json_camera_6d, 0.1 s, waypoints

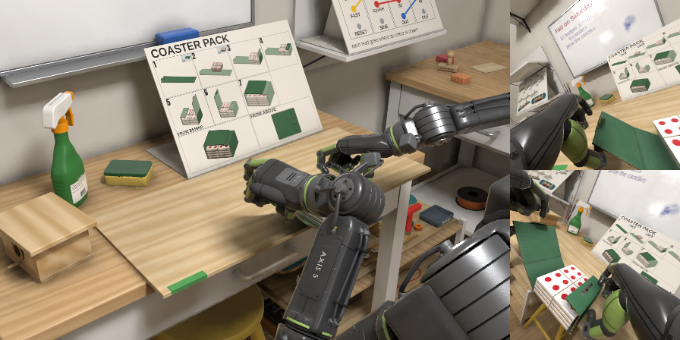R 165 29 1149, -39 83 40, -82 -51 25, 31, tips 16 15 107, 16 79 107, 6 44 74, -10 40 66, -21 39 60. L 17 50 998, -32 46 83, 72 69 -10, 31, tips 15 -15 107, 16 -79 108, 6 -43 74, -10 -40 66, -22 -39 60. Base. Camera 615, 0 -88 -47
{"right": {"position": [0.165, 0.029, 1.149], "rotation": [-0.416, 0.234, -0.879, -0.823, -0.509, 0.254], "gripper": 0.031, "thumb": [0.016, 0.015, 0.107], "index": [0.016, 0.079, 0.107], "middle": [0.006, 0.044, 0.074], "ring": [-0.010, 0.040, 0.066], "little": [-0.021, 0.039, 0.060]}, "left": {"position": [0.017, 0.050, 0.998], "rotation": [0.618, -0.559, 0.553, 0.717, 0.690, -0.104], "gripper": 0.031, "thumb": [0.015, -0.015, 0.107], "index": [0.016, -0.079, 0.108], "middle": [0.006, -0.043, 0.074], "ring": [-0.010, -0.040, 0.066], "little": [-0.022, -0.039, 0.060]}, "base": [0.000, 0.000, 0.000]}

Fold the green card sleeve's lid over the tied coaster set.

{"right": {"position": [0.166, 0.032, 1.152], "rotation": [-0.422, 0.234, -0.876, -0.823, -0.503, 0.262], "gripper": 0.032, "thumb": [0.016, 0.015, 0.107], "index": [0.015, 0.080, 0.109], "middle": [0.006, 0.044, 0.073], "ring": [-0.010, 0.040, 0.065], "little": [-0.021, 0.039, 0.060]}, "left": {"position": [0.044, 0.013, 1.010], "rotation": [0.696, -0.525, 0.490, 0.672, 0.716, -0.187], "gripper": 0.031, "thumb": [0.015, -0.016, 0.107], "index": [0.016, -0.080, 0.108], "middle": [0.006, -0.043, 0.074], "ring": [-0.009, -0.040, 0.066], "little": [-0.021, -0.039, 0.060]}, "base": [-0.001, -0.001, 0.001]}
